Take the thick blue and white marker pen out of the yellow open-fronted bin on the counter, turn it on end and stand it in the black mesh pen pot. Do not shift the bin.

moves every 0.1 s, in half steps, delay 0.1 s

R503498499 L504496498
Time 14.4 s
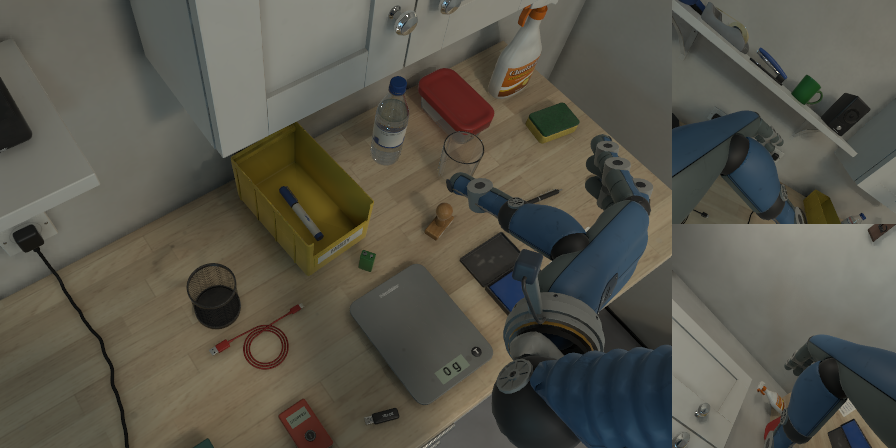C559 R567650358477536591597498526154t526483696i537667699m507668700r478668694e610551255 L411666278558531575579501439154t526517696i537333699m507332700r478331694e381632101

Ri499500500m500497500
Ri496500500m500469498r500484502
Ri493500499m501430477r500434490
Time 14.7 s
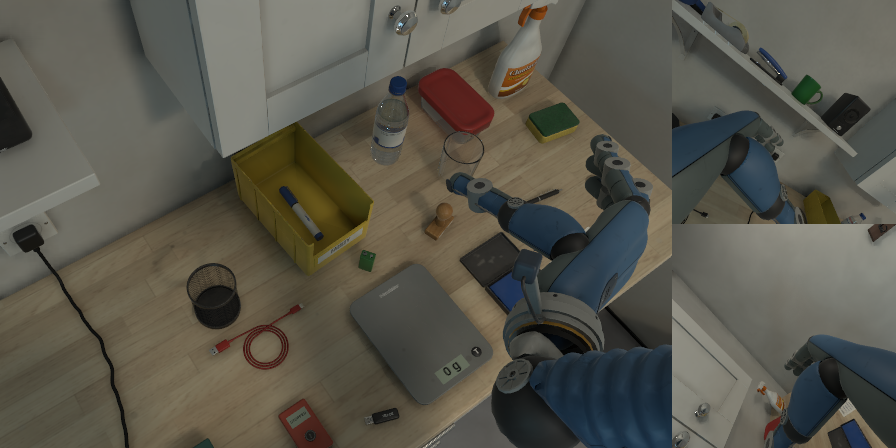C559 R567650358477536591597498526154t526483696i537667699m507667700r478668694e610551255 L411666278558531575579501439154t526517696i537333699m507332700r478331694e381632101

Ri491500499m503414440r502406454 L503496499
R506498499m503438433r504420417
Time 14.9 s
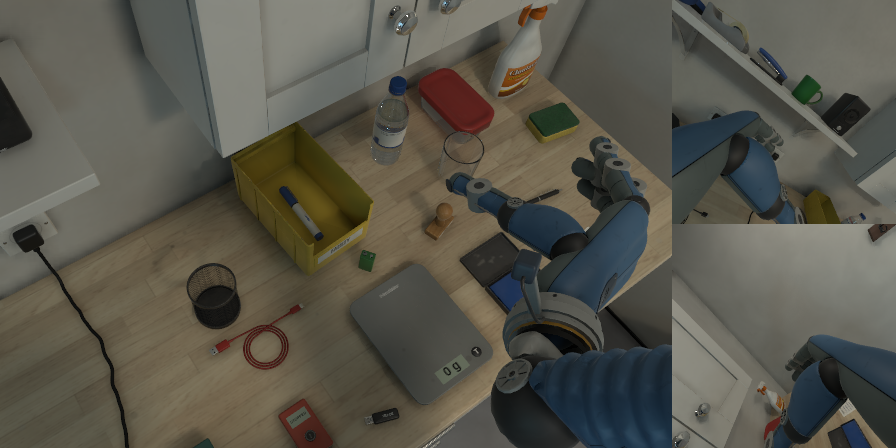C559 R567650358477536590597498526141t526483696i533666698m507632695r478643695e610551255 L411666278558531575579500439154t526517696i537333699m507332700r478331694e381632101

Rm503474452r504464426
Rm501494481
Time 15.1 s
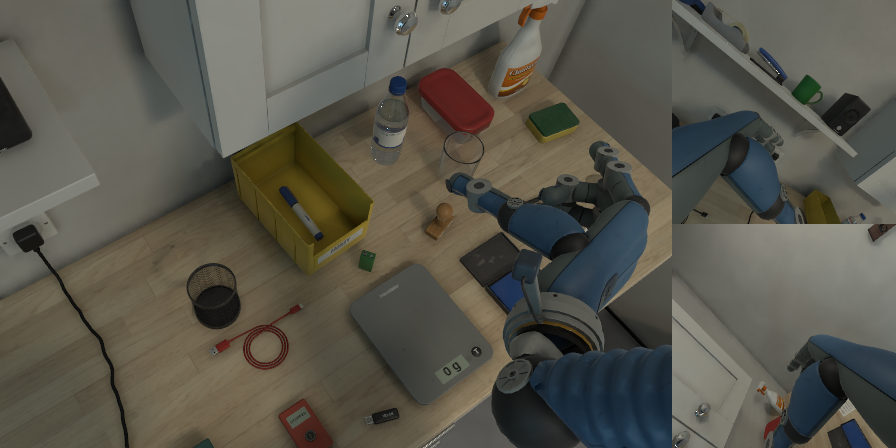C559 R567650358477536590597498526113t526482696i528667697m509576645r480571647e610551255 L411666278558531575579500439154t526517696i537333699m507332700r478331694e381632101

Rm500498490
Rm500500493
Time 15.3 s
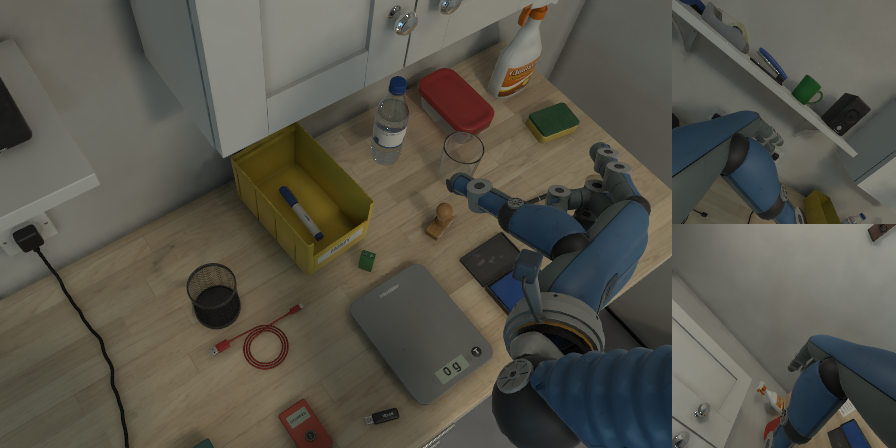C559 R567650358477536590597498526110t526482696i527667697m511570627r482565609e610551255 L411666278558531575579500439154t526517696i537333699m507332700r478331694e381632101

Rr500500499
hold
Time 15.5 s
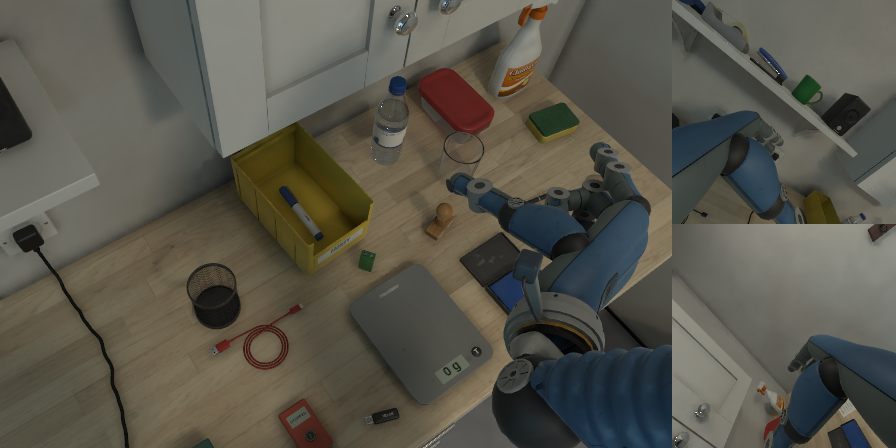C559 R567650358477536590597498526110t526482696i527667697m510570622r482565607e610551255 L411666278558531576579500439154t526517696i537333699m507332700r478331694e381632101

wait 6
R493504507501490491500t500508502i500484502
R480512515502482482500t500511502i500481502
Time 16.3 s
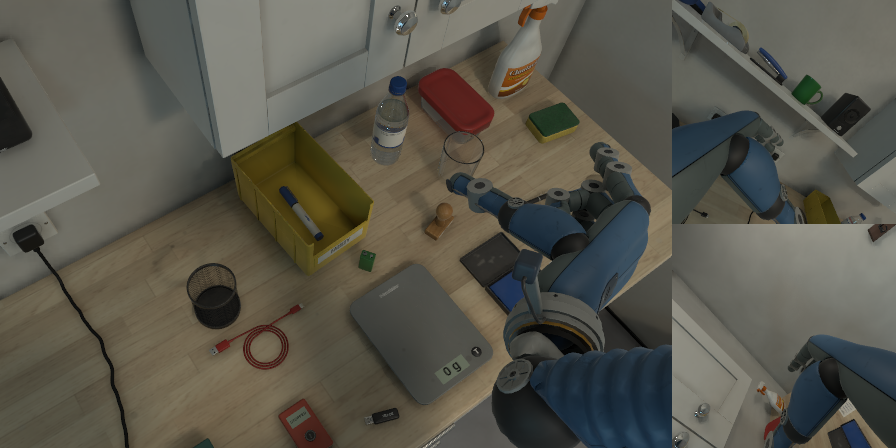C559 R567650358477536591597498526111t526482696i527667697m511570620r482565607e610551255 L411666278558531576579500439154t526517696i537333699m507332700r478331694e381632101

R469520525504472473500t500510501i500484501
R464526528503468471500t500512500i500488500
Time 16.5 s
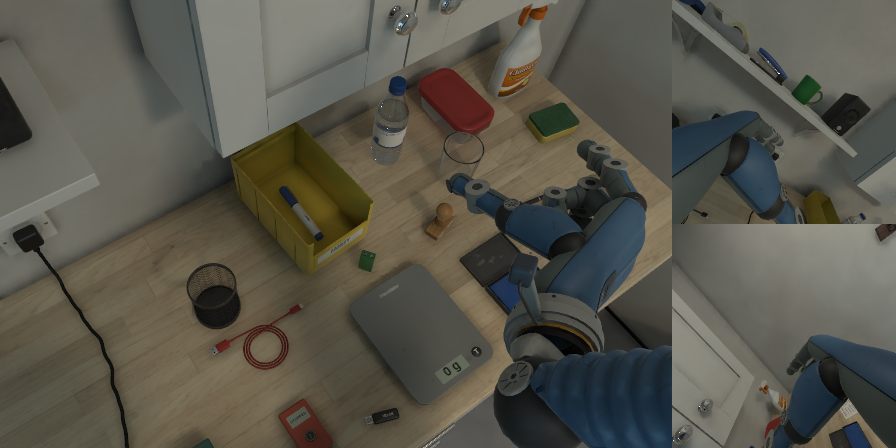C559 R565651359474536590595493530096t527489698i527652700m511570620r482565607e609551256 L411666278558531576579501439154t526517696i537333699m507332700r478331694e381632101

R462530530504466469500t500510500i500487500
R461534529504466469500t500511500i500487500
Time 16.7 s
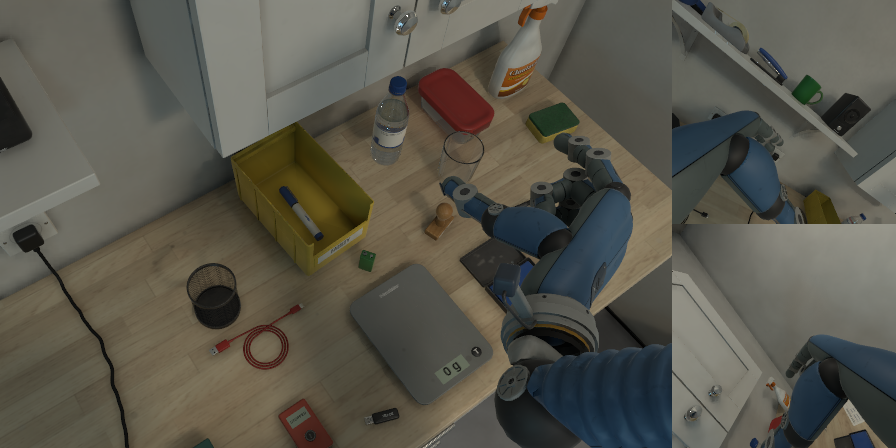C559 R562653362469538587591484539087t527496698i527646700m511570620r482565607e606552258 L411667278558531576579500439154t526517696i537333699m507332700r478331694e381632101

R461536529504466469500t500511500i500487500
R459538528504466469500t500511500i500488500
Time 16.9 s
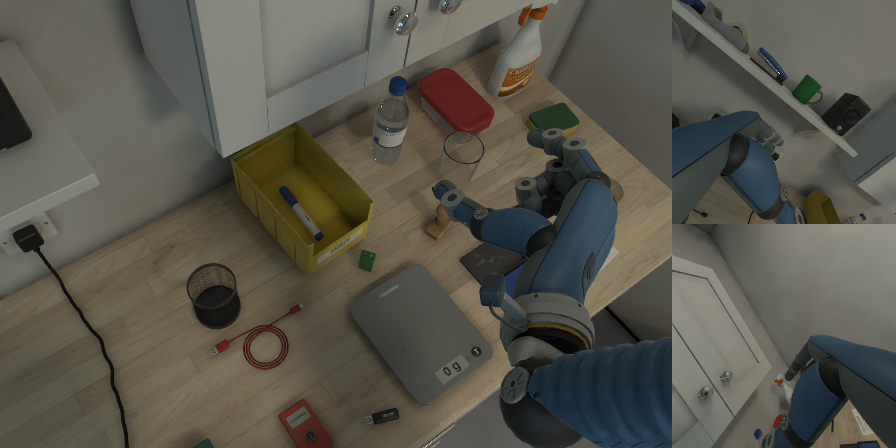C559 R558656365464540584584475548075t527503698i527636700m511570620r482565607e603553261 L411667278558531576579500439154t526517696i537333699m507332700r478331694e381632101

R459540528505466467500t500510500i500488494
R458542529505466467500t500510500i502488487
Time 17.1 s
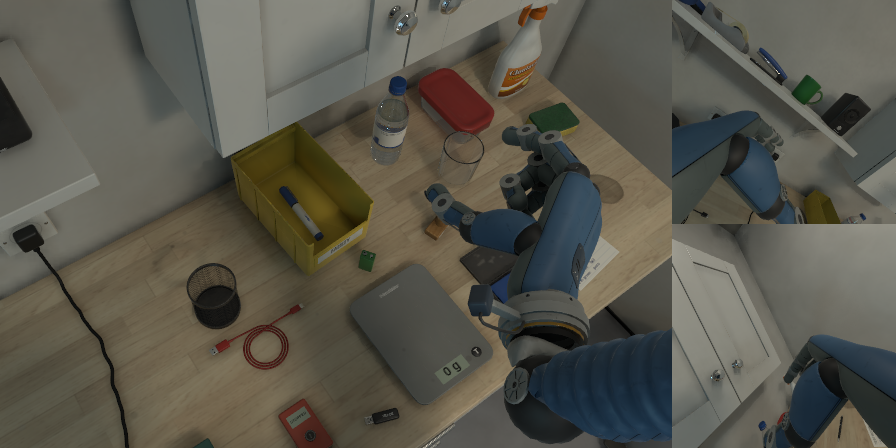C559 R553660367459543581576467556064t527510698i527628700m511570620r482565607e601555265 L411666278558531576579501439154t526517696i537333699m507332700r478331694e381632101

R458546529504466469500t500510500i503489481
R455548530504466469500t500510499i501497491
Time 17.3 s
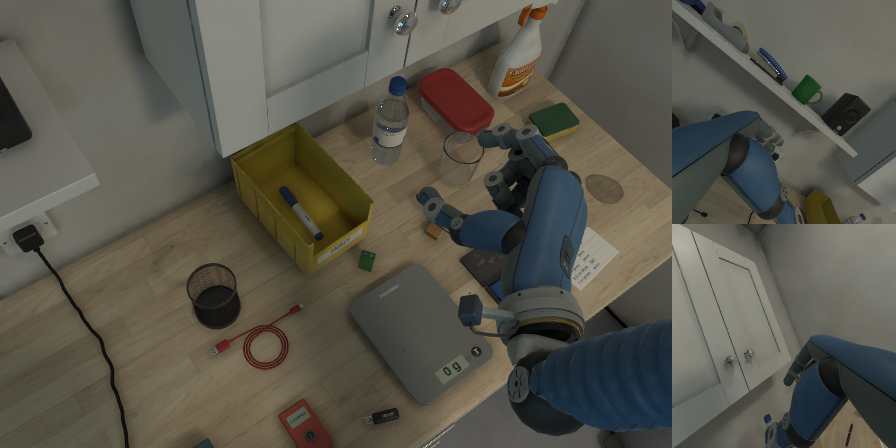C559 R549664370455545577566459563053t527516698i528619693m511570620r482565607e598557268 L411666278558531576579501439154t526517696i537333699m507332700r478331694e381632101

R456548528504468469500t500510495i501498493
R457548531504468469500t501510488
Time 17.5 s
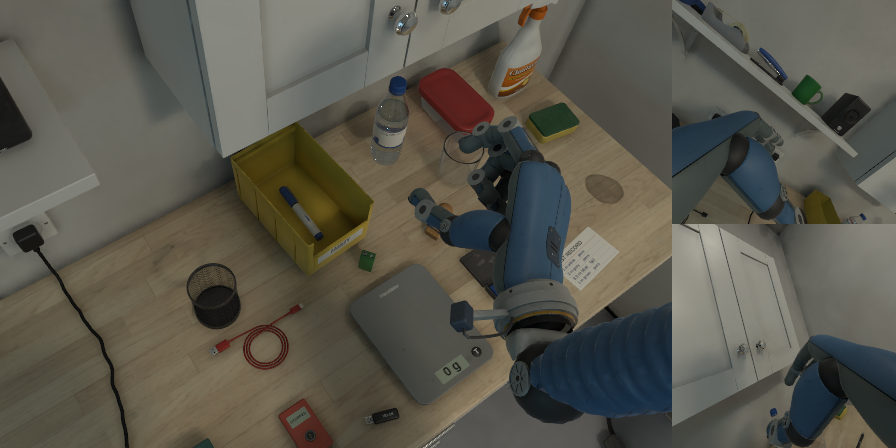C559 R545668372452549573555452568044t527522698i530613682m511570620r482565607e595559272 L411667278558531576579500439154t526517696i537333699m507332700r478331694e381632101

R458552529503468468500t502511482
R457552531503466468500t502510491i501497498m500500499
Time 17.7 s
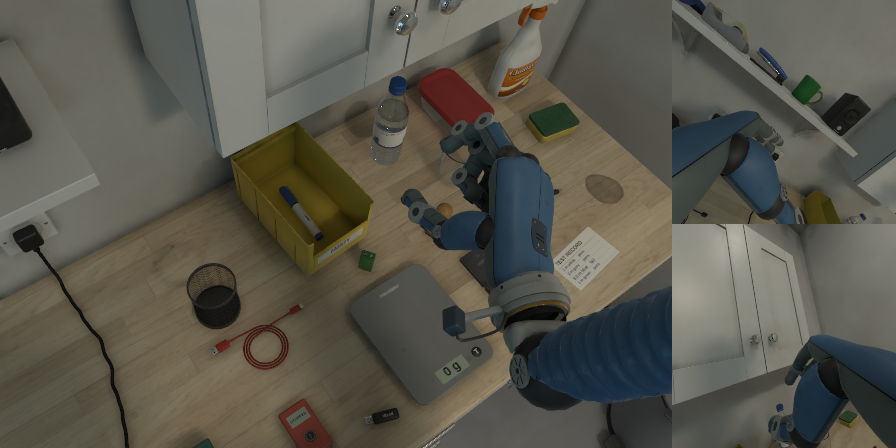C559 R541673375450553569543446572036t528530693i530613680m511570620r482565607e592562276 L411666278558531576579500439154t526517696i537333699m507332700r478331694e381632101

R455554530505466467500t500509502i501492497m500500496r500500496
R457552531505466467500t500499503i500501500m500499500r499500500
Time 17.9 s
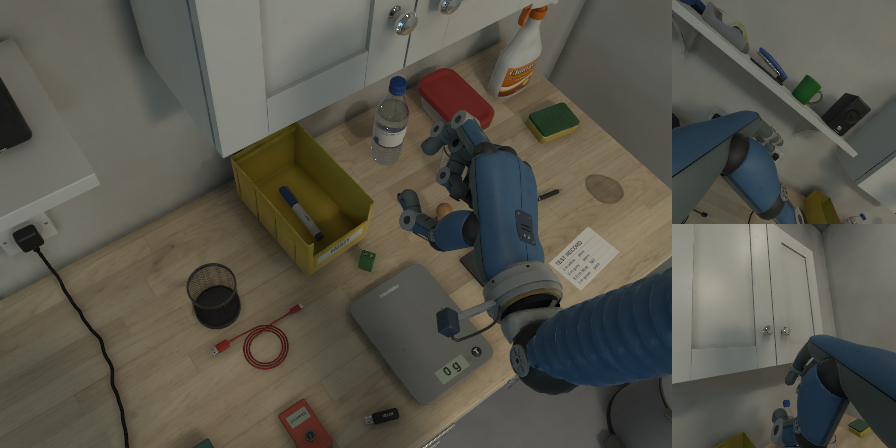C559 R536678377449557564530442576029t529537682i530612679m511570620r482565607e590564279 L411667278558531576579500439154t526517696i537333699m507332700r478331694e381632101

R455556530505466467500t500499493i499502501m500500501r500500501
R457554531504466469500t501497492i499505502
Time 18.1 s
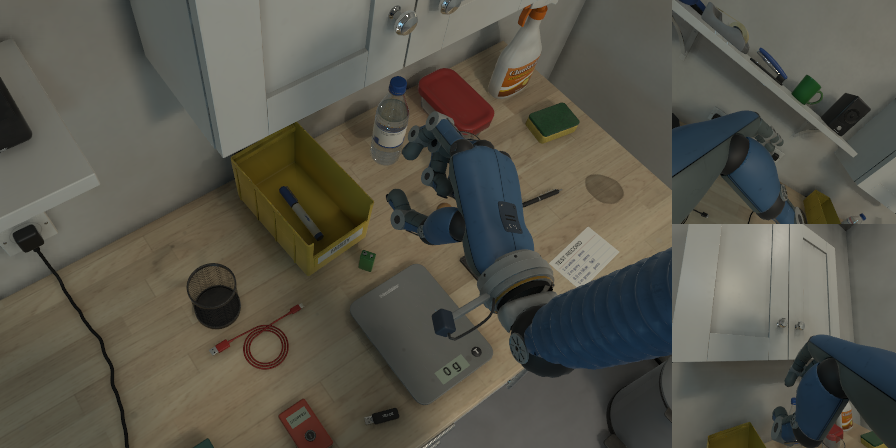C559 R532683380448561560516439577024t529540687i531608677m511570617r482565604e587567282 L411666278558531576579501439154t526517696i537333699m507332700r478331694e381632101

R458554529504466469500
R458554529504468469500t500499497
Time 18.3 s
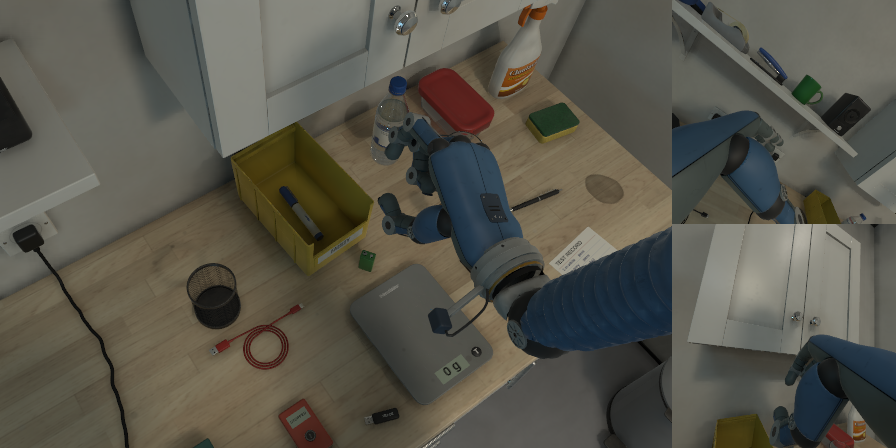C559 R528688382448566555502437577027t529538680i530612679m511570619r482565606e585570285 L411667278558531576579500439154t526517696i537333699m507332700r478331694e381632101

R458554529505468467500
R457554531505468467500
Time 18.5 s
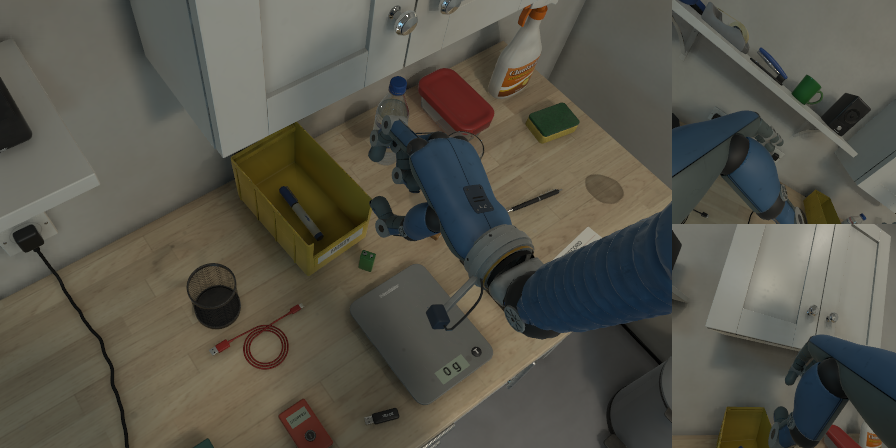C559 R524693384449570550488436576029t529537678i530613679m511570619r482565607e583573288 L411667278558531576579500439154t526517696i537333699m507332700r478331694e381632101

R457554531505466467500
R458554529505466467500
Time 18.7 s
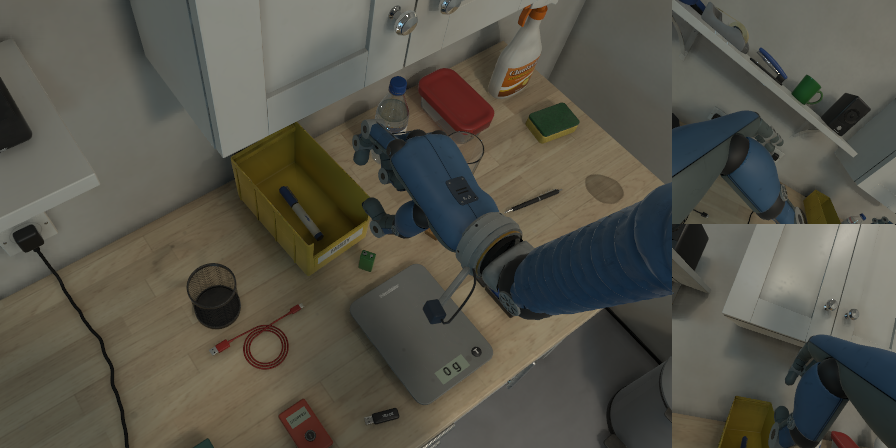C559 R520699387451574546474437573029t529537677i530613679m511570619r482565607e580575291 L411666278558531576579501439154t526517696i537333699m507332700r478331694e381632100

R461550529505468467500
R462550530505468467500
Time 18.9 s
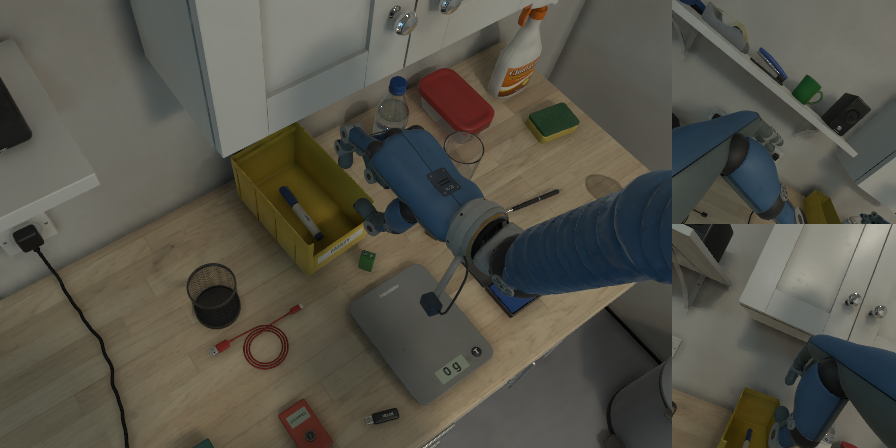C559 R516704390454578542460440569029t529537677i530613679m511570619r482565607e578578293 L411667278558531576579500439154t526517696i537333699m507332700r478331694e381632100

R462548530504468469500
R462548530504468469500
